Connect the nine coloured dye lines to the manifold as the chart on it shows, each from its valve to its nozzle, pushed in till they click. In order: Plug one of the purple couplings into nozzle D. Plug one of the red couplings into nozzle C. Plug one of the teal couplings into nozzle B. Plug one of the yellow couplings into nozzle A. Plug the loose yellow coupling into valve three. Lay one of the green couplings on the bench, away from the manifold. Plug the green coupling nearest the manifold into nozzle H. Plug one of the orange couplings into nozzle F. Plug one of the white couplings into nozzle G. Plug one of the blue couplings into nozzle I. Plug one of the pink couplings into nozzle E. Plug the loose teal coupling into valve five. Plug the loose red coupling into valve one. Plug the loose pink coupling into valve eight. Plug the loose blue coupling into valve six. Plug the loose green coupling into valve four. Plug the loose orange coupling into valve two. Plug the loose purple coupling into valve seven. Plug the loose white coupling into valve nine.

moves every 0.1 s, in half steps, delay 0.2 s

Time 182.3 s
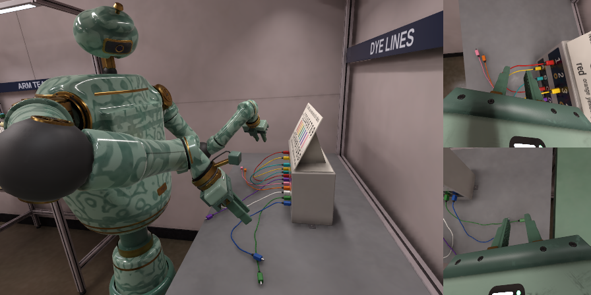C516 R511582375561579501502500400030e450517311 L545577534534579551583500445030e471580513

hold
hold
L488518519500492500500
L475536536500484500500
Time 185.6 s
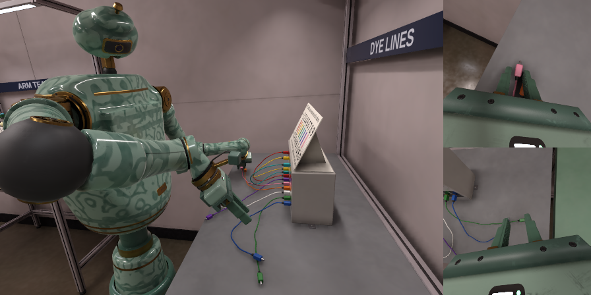C516 R511582375562579501502500400030e450517311 L520628575500579562600500499013e448579533

L500496500
L500476490500506500500
L501456476500514500500
L499448452500526500500
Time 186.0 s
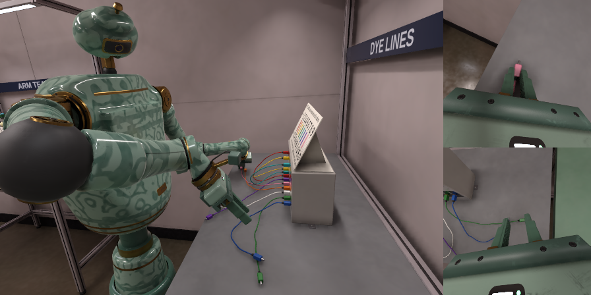C516 R511582375561579501502500400030e450517311 L520626574501579562600500497013e447579533

L495454434499534502500
L493462422499538502500e457506500
L494470418500538500500e460502503
L494474418500538500500e465500504
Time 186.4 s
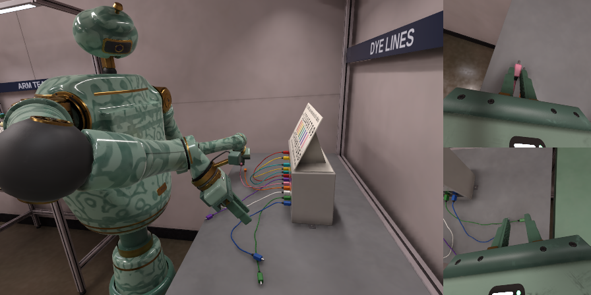C516 R511582375562579501502500400030e450517311 L519617562515579559597500475013e439581532

L494474418499538502500e470498503
L502470417499538502500e483498502
L513466412500538500500e498500499
L525460409500540500500e518504493
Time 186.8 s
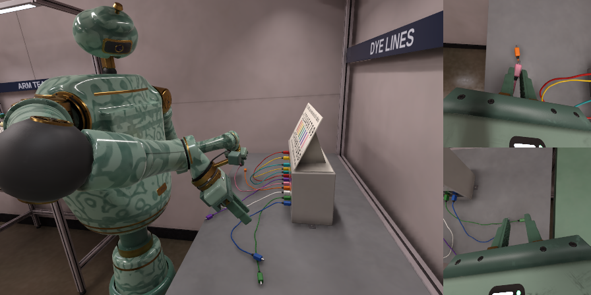C516 R511582375562579501502500400030e450517311 L518611547529579554588500453013e433581533

L535454406500540500500e534508488
L539452404500540500500e545508484
L540452403500540500500e550506480
L539452404497538500500e554506475
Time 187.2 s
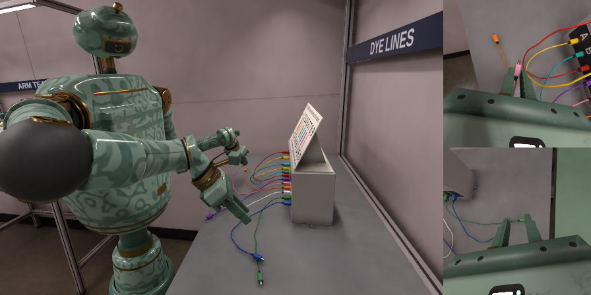C516 R511582375562579501502500400030e450517311 L525601525545579543569500427013e439582531

L537452403497538500500e557504470
L537454403500540500500
L537456403500540500500
L531468406498538499500
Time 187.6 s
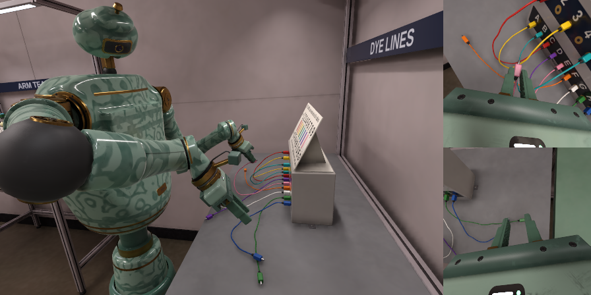C516 R511582375562579501502500400030e450517311 L533592505554579529546500411013e451583524

L523482405498538499500
L518492406498540499500e536490492
L517498408499540502500e536490492
L514502411499540502500e534490491
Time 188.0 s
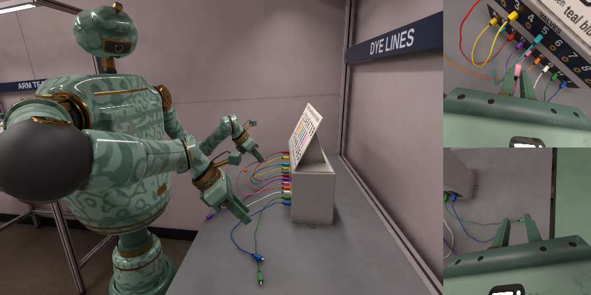C516 R511582375562579501502500400030e450517311 L538587487560579515523500403013e460583519

L515502409498540499500e531490488
L528514419498538499500e532486494
L541526431498536499500e536482499
L544532455497528500500e526482505
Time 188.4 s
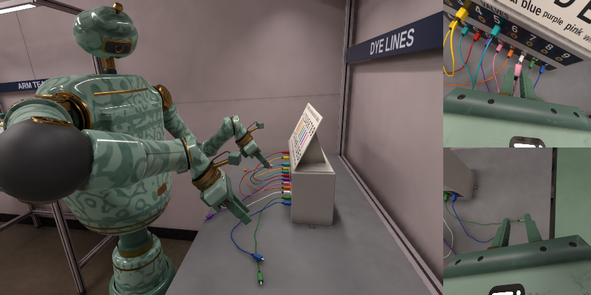C516 R511582375562579501502500400030e450517311 L543588466561579495491501400013e467580516

L538528479497518500500
L522516494498510499500
hold
L500502503500500500500
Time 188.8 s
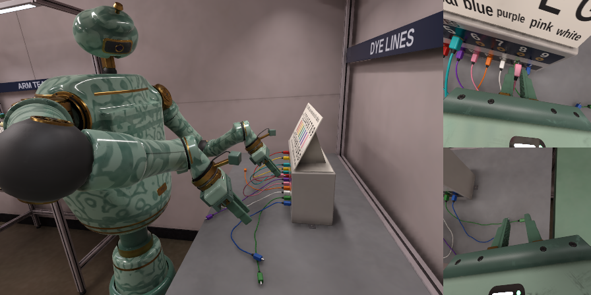C516 R511582375561579501502500400030e450517311 L551593459560579485476500403013e472578517

hold
hold
L503498500
L506498499
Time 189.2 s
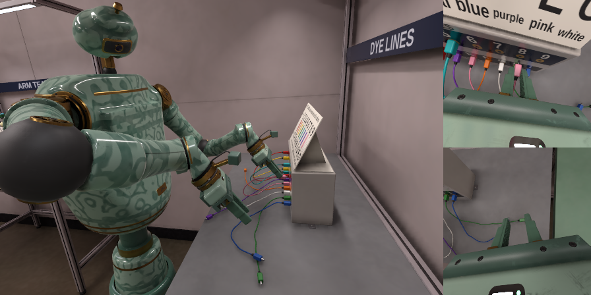C516 R511582375562579501502500400030e450517311 L551594460560579485476500403013e472577517

L510498497
L510500497
L510500497
L510498497
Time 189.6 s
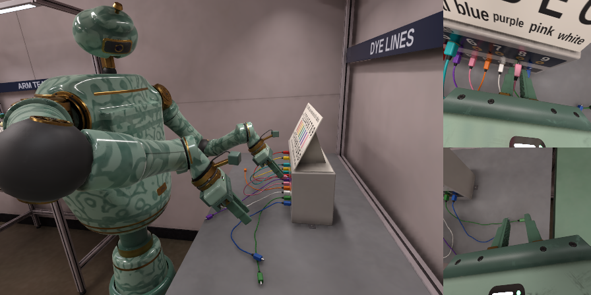C516 R511582375562579501502500400030e450517311 L553594459560579485476500403013e473577516

L511498498
L514498498
L516498499
L517498498
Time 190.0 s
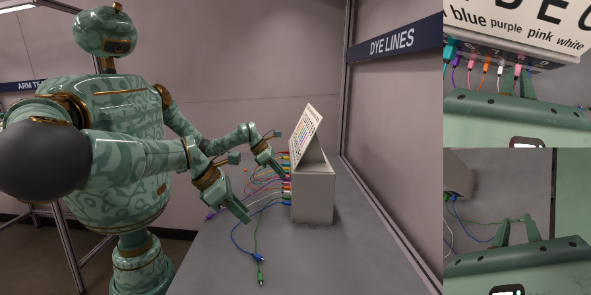C516 R511582375562579501502500400030e450517311 L554593459559579485476500403013e474577515

L520500497
L520500497
L502500501498500499500
L502500501500500497500
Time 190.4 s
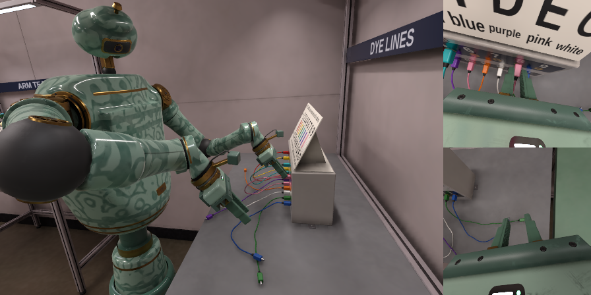C516 R510581375562579501502500400030e450517311 L555593458559580485476500403013e475576514

hold
hold
hold
hold
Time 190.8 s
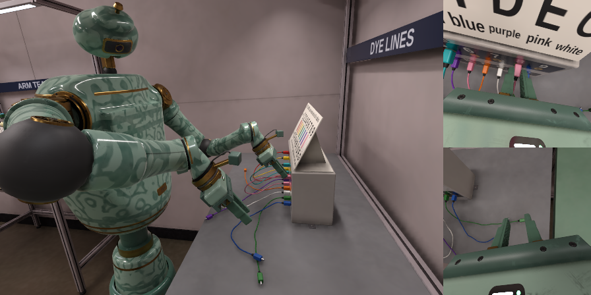C516 R511582375562579501502500400030e450517311 L555593458559579485476500403013e475576514

L500500500500500500500
hold
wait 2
L500500500500500500517
hold
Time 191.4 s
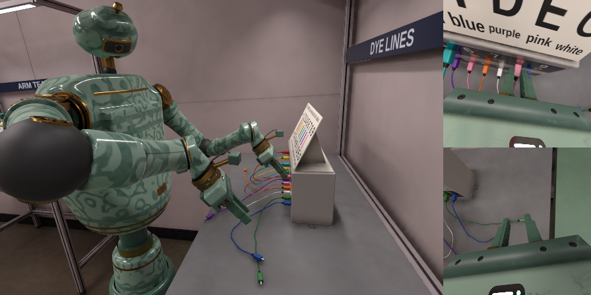C516 R511582375562579501502500400030e450517311 L555593458559579485476500403013e475576514

hold
hold
L497496500
L488478503500500497500
L474460498
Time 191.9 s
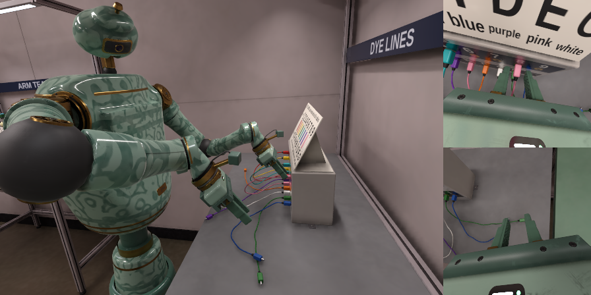C516 R511582375562579501502500400030e450517311 L555593458559579485476500403030e475576514

L458458473500506500500
L447466443500512500500
L444482421500514500500
L447498411500516500500
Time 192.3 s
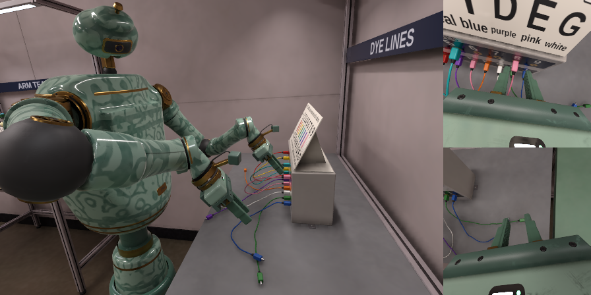C516 R511582375562579501502500400030e450517311 L547586453559579483472500404030e474577512

L452522414500516500500
L455542419500516500500
L457556423500514500500
L458560426500514500500
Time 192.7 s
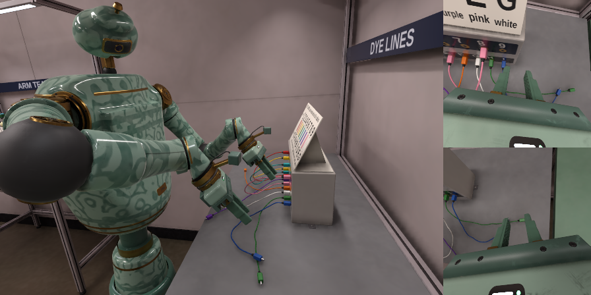C516 R511582375562579501502500400030e450517311 L538588437558578477463500407030e472581503

L460562430500514500500
L458562429498516499500e489508482
L456558425498516499500e491506476
L454552421500516500500e491506466
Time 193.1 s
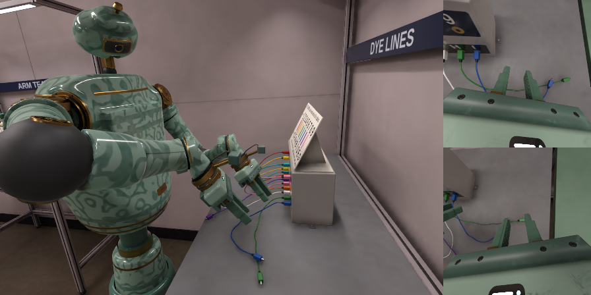C516 R511582375562579501502500400030e450517311 L529602420555578471452501412030e469584498

L453546420499516502500e491506458
L454540421499516502500e492504457
L462530434500512500500e495502464
L471522451498510499500
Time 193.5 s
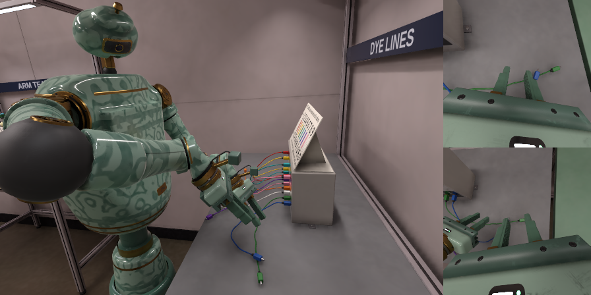C516 R511582375561579501502500400030e450517311 L521611405551579466444500417030e467585489

L484512475
hold
hold
hold
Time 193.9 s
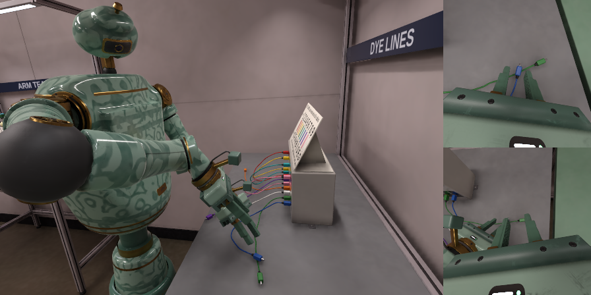C516 R511582375562579501502500400030e450517311 L516616397550578462440500420030e467585486

L501512496502502501495
L502526491
L503538490
L504544491499502502500
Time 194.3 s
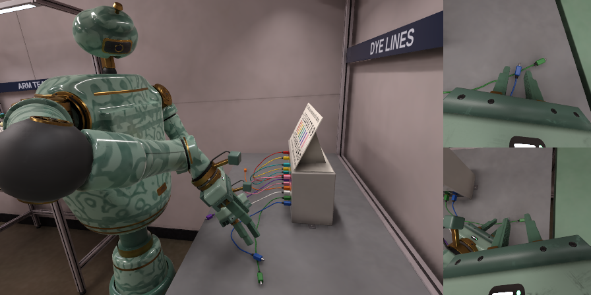C516 R511582375562579501502500400030e450517311 L516617396549579462439500421025e467585485

L506538495
L505526496
L501512498
hold
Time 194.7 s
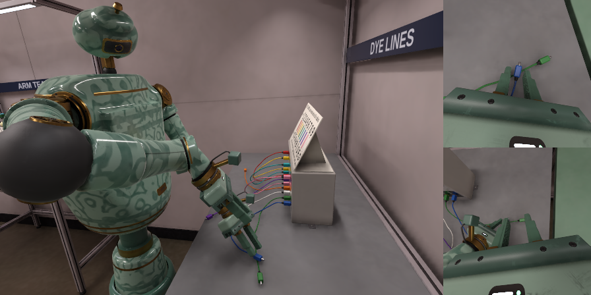C516 R511582375562579501502500400030e450517311 L517626394548579462438500421025e467584484

hold
hold
L500498500500500500475
hold
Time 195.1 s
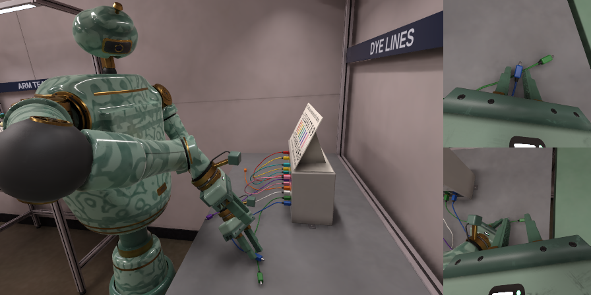C516 R511582375562579501502500400030e450517311 L517627394548579462438500421025e467584484

hold
hold
L499496502
L493476510500498500500
L490454523
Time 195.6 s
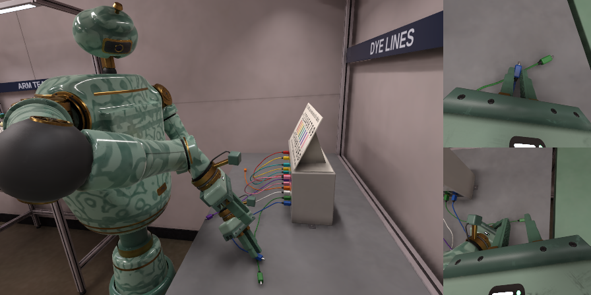C516 R511582375562579501502500400030e450517311 L517626394548579462438500422013e467584484

L501444548500494500500e500502537
L518446576500490500500
L529454594502486501500
L536460599502486501500
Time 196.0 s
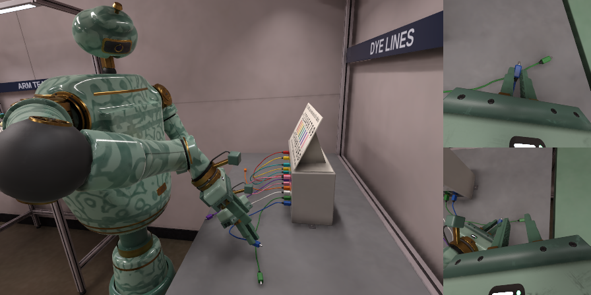C516 R511582375562579501502500400030e450517311 L518616403550579463441499419013e467585491

L537460598501486498500
L537456598501486498500e508488563
L537450595501486498500e511484558
L536444592502486501500e512480554
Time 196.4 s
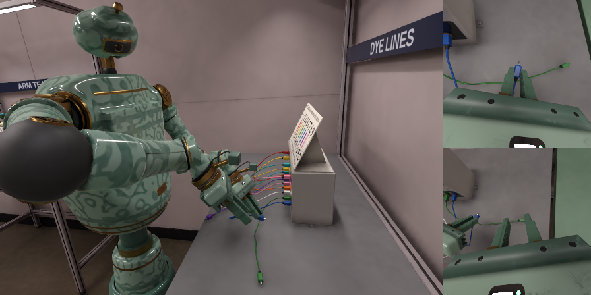C516 R511582375562579501502500400030e450517311 L526606426554579469451500413013e467584504

L535440591502486501500
L535440591500486500500
L535442591501486498500
L535444594500486500500
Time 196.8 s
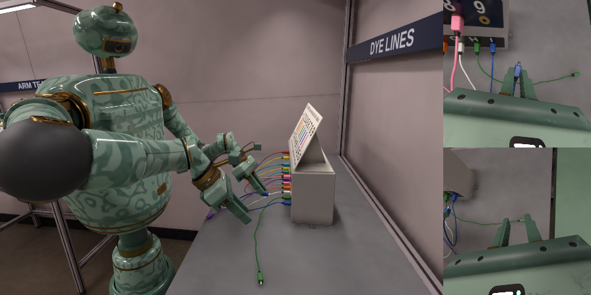C516 R511582375562579501502500400030e450517311 L532596442556579474458500409013e469580516

L537458598500486500500
L537476600502486501500
L538490603503486500500
L541498603501486498500
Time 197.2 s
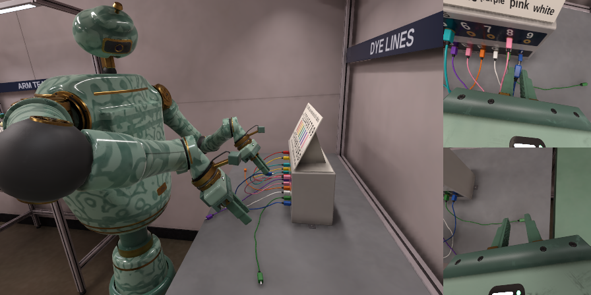C516 R511582375562579501502500400030e450517311 L541587465558579481468500405013e469574528

L551514585501486498500
L562528561500488500500
L556532529
L541526506
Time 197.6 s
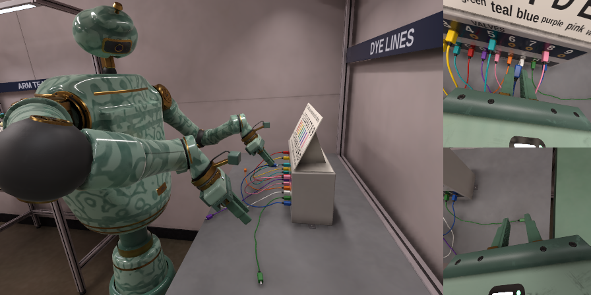C516 R511582375562579501502500400030e450517311 L550590480559579486476500403013e468569536

L520514497
hold
hold
hold
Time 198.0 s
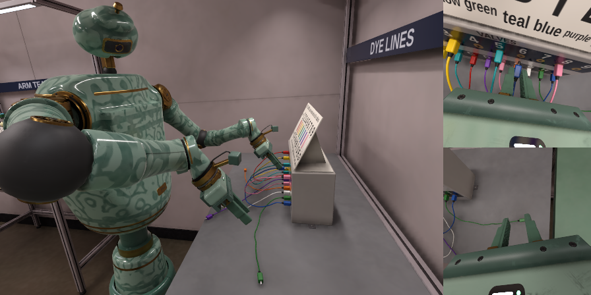C516 R511582375562579501502500400030e450517311 L556593481560579486477500403013e469569534

L500500497
L504500495
L508500496
L510500497
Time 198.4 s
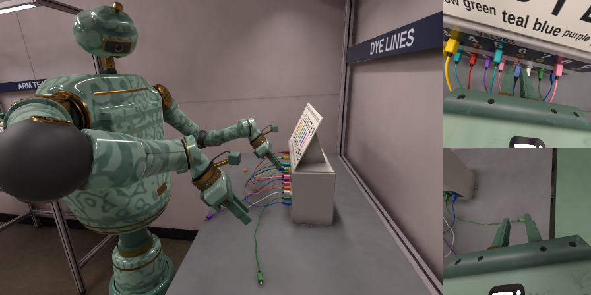C516 R511582375562579501502500400030e450517311 L556594481560579486477500403013e469570533

L511498496
L511498496
L510498497
L510498497
